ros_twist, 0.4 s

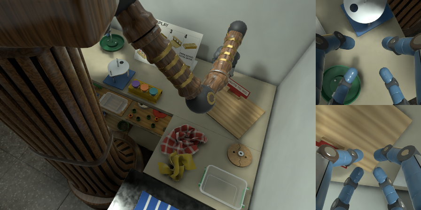R 401 -676 214, -1 1 -100, 76 65 0, 34, tips 0 -27 179, 27 0 179, 0 26 179, -26 0 179. L 538 66 239, -30 -31 -90, -95 3 31, 72, tips 0 46 179, 46 0 179, 0 -45 179, -46 0 178. Base. Camera -476 -468 1099, 55 9 -83, 19 -98 3

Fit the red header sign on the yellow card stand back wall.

right_twist: {linear: {x: 0.042, y: -0.176, z: -0.002}, angular: {x: 0.01, y: -0.01, z: -0.67}}
right_gripper: {position: 0.034}
right_thumb: {thumb_x: 0.000, thumb_y: 0.000, thumb_z: 0.000}
right_index: {index_x: 0.000, index_y: 0.000, index_z: 0.000}
right_middle: {middle_x: 0.000, middle_y: 0.000, middle_z: 0.000}
right_ring: {ring_x: 0.000, ring_y: 0.000, ring_z: 0.000}
left_twist: {linear: {x: 0.000, y: 0.000, z: 0.000}, angular: {x: 0.00, y: 0.00, z: 0.00}}
left_gripper: {position: 0.072}
left_thumb: {thumb_x: 0.000, thumb_y: 0.000, thumb_z: 0.000}
left_index: {index_x: 0.000, index_y: 0.000, index_z: 0.000}
left_middle: {middle_x: 0.000, middle_y: 0.000, middle_z: 0.000}
left_ring: {ring_x: 0.000, ring_y: 0.000, ring_z: 0.000}
cmd_vel: {linear: {x: 0.000, y: 0.000}, angular: {z: 0.000}}
